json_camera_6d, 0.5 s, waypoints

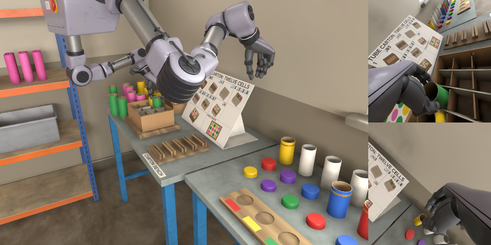R 245 -165 955, 4 91 41, 80 -27 53, 21, tips 15 29 124, 22 65 125, 5 65 125, -11 40 66, -27 37 60. L -145 -132 1465, 2 90 44, -93 -14 33, 44, tips 14 -17 125, 23 -76 125, 5 -76 125, -12 -43 56, -28 -40 51. Base. Camera 1374, -4 -92 -40
{"right": {"position": [0.245, -0.165, 0.955], "rotation": [-0.599, -0.308, 0.740, 0.800, -0.273, 0.534], "gripper": 0.021, "thumb": [0.015, 0.029, 0.124], "index": [0.022, 0.065, 0.125], "middle": [0.005, 0.065, 0.125], "ring": [-0.011, 0.040, 0.066], "little": [-0.027, 0.037, 0.060]}, "left": {"position": [-0.145, -0.132, 1.465], "rotation": [-0.357, 0.419, -0.835, -0.934, -0.140, 0.329], "gripper": 0.044, "thumb": [0.014, -0.017, 0.125], "index": [0.023, -0.076, 0.125], "middle": [0.005, -0.076, 0.125], "ring": [-0.012, -0.043, 0.056], "little": [-0.028, -0.040, 0.051]}, "base": [0.000, 0.000, 0.000]}

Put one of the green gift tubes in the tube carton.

{"right": {"position": [0.245, -0.164, 0.954], "rotation": [-0.598, -0.307, 0.740, 0.800, -0.273, 0.534], "gripper": 0.022, "thumb": [0.015, 0.029, 0.124], "index": [0.022, 0.065, 0.125], "middle": [0.005, 0.065, 0.125], "ring": [-0.011, 0.040, 0.066], "little": [-0.027, 0.038, 0.059]}, "left": {"position": [-0.144, -0.121, 1.469], "rotation": [-0.356, 0.422, -0.834, -0.934, -0.138, 0.330], "gripper": 0.030, "thumb": [0.015, -0.029, 0.123], "index": [0.023, -0.070, 0.124], "middle": [0.005, -0.069, 0.124], "ring": [-0.012, -0.042, 0.056], "little": [-0.027, -0.039, 0.051]}, "base": [0.000, 0.000, 0.000]}
